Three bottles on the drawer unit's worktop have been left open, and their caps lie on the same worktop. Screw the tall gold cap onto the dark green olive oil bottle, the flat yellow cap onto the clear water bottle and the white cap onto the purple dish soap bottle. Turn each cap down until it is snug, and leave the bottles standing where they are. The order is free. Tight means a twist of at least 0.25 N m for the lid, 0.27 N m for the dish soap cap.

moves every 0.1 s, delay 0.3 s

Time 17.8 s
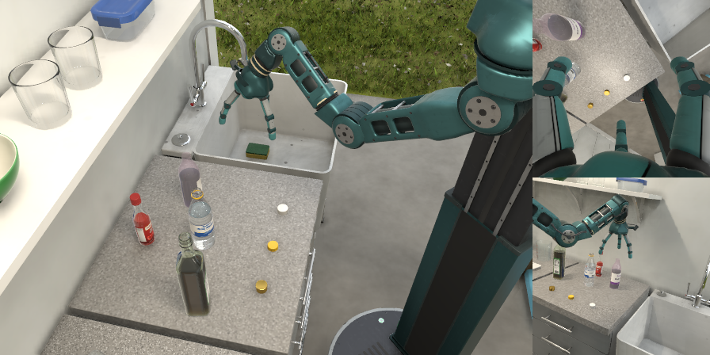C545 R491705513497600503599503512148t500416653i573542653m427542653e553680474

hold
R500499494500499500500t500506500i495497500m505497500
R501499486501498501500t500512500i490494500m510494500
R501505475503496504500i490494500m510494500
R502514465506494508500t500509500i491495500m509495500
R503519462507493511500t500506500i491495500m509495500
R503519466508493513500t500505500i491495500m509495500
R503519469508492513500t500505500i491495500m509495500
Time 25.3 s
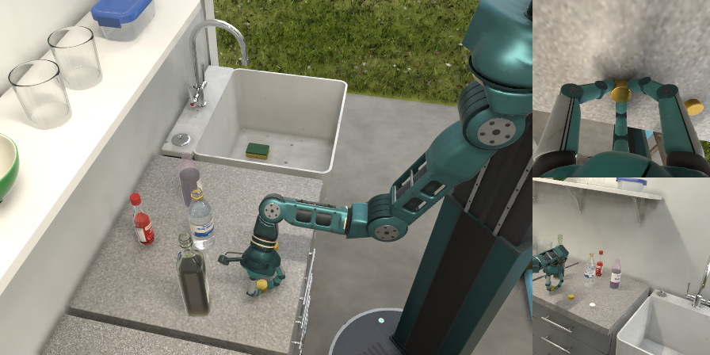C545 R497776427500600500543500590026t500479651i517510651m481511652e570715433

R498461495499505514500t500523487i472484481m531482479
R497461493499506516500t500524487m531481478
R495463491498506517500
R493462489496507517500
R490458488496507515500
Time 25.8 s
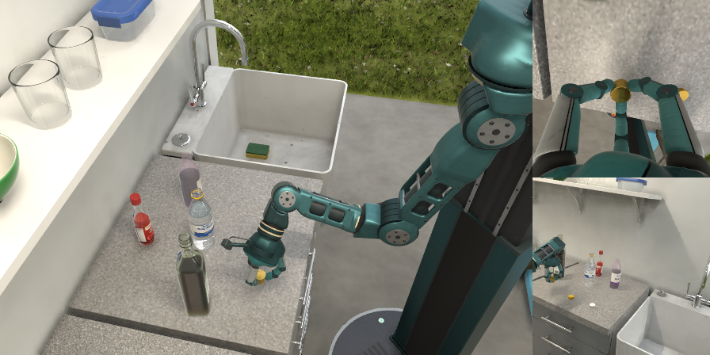C545 R496760425483599499547508588025t500479651i517510651m481511652e576717432

R487455485496505510500
R484454483497501505500
R481454484500495502500
R479456484503490501500
R480460486505486501500i471485481m531481478
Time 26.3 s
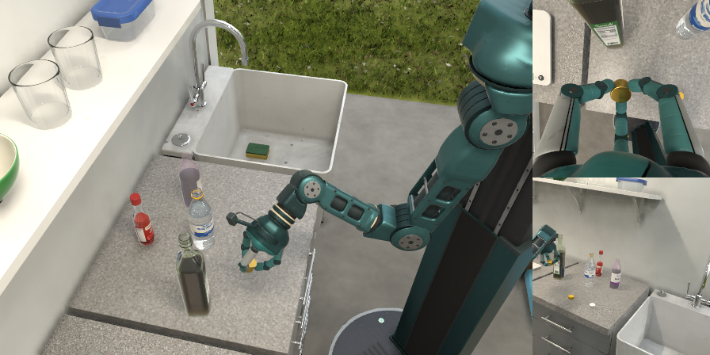C545 R490738418459591496552527581025t500479651i517510651m481511652e583719430

R482464488506484501500i471485481m531481478
R483468491507483500500i471485481m531481478
R483471492508483499500i471485481m531481478
R482472494507483499500i471485481m531481478
R481473496507483499500i471485481m531481478
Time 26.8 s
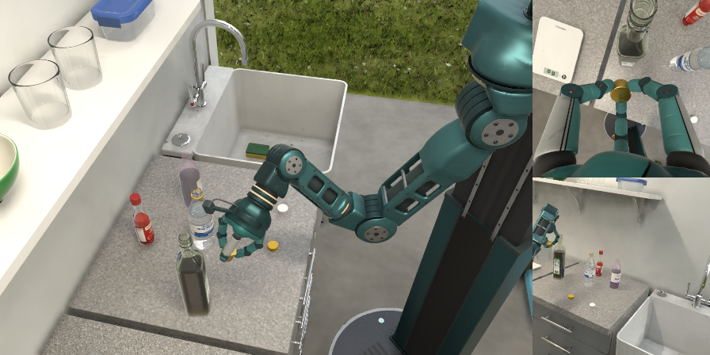C545 R480716411458591494532521593025t500479651i517510651m481511652e562711429

R479472500507483499500i471485481m531481478
R477471503507483500500i471485481m531481478
R475476511507487502500i471485481m531481478
R476484517506491503500i471486481m531481478
R484496514504494503500i471486481m531481478
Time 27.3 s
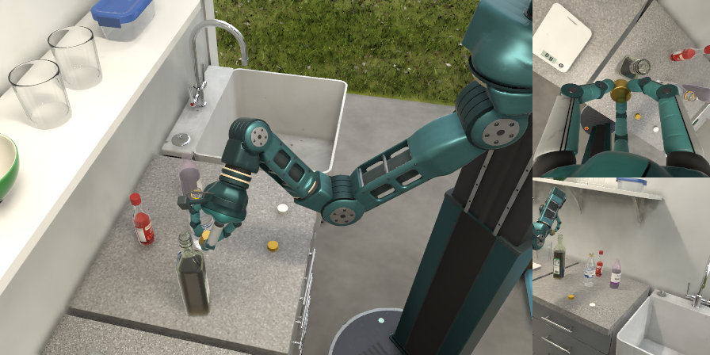C545 R469700409461592494500507600025t500479651i517510651m481511652e541696429

R493507508502497503500i471486481m531481478
R498508504i471486481m531481478
Ri471486481m531481478
R501500499500500500500i471486481m531481478
Rt499523487i471486481m531481478
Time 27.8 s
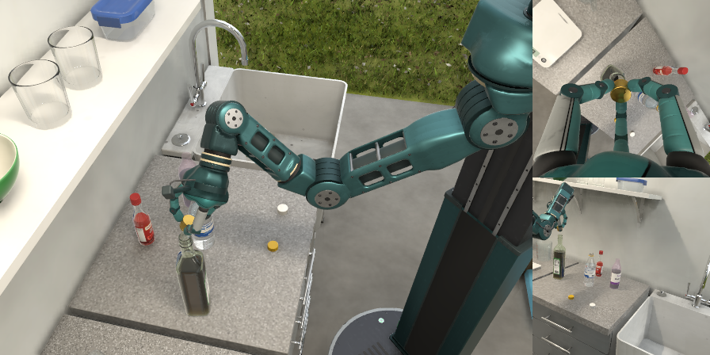C545 R460697415458591496487498599025t500479651i517510651m481511652e533686431

Rt499523487i471486481m531481478
Rt499523487i471486481m531481478
R500500500t499523487i471486481m531481477
Ri471486481m531481477
R500501500i471486481m531480477
R498505499500500497500t499523488i471486481m531481478
R497510499501500495500t499523488i471486481m531481478
R496512499501500495500t499523488i471486481m531481478
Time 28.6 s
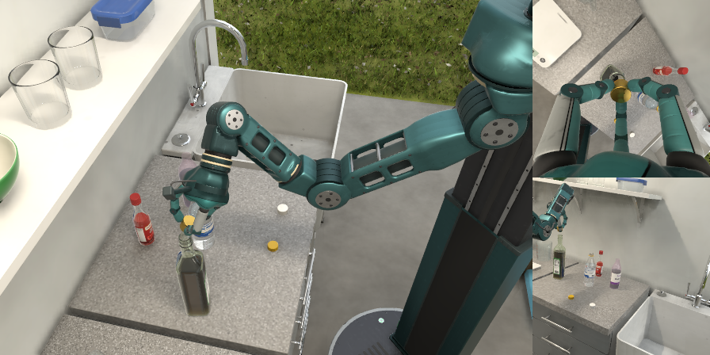C545 R460697415458591496487498599025t500479651i517510651m481511651e534686432

R497512500500500495500t499523487i471486481m531480477
R498510500t499523487i471487481m531480477
R499507500500500499500t499523487i471487481m531480477
R499504500t499523487i471487481m531480477
R497501500t499523487i471487481m531480477
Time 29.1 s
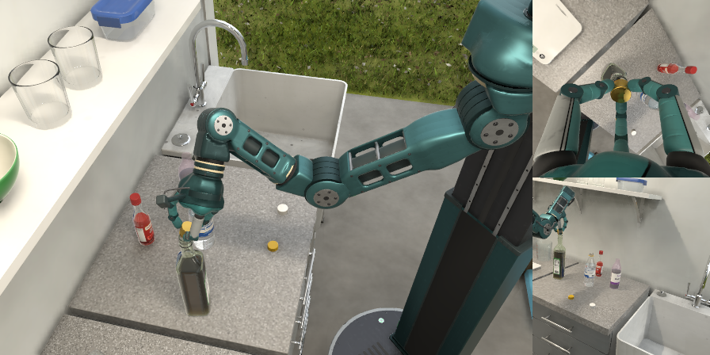C545 R459702414465594497487499599025t500479651i517510651m481511651e532684431

R496500500500500499500t499523487i471487481m531480477
R497501500500500497500i471487481m531480477
R496501500501500493500i471487481m531480477
R496501500501500489500i471487481m531480477
R496502499501500486500t499523488i471487482m531480477
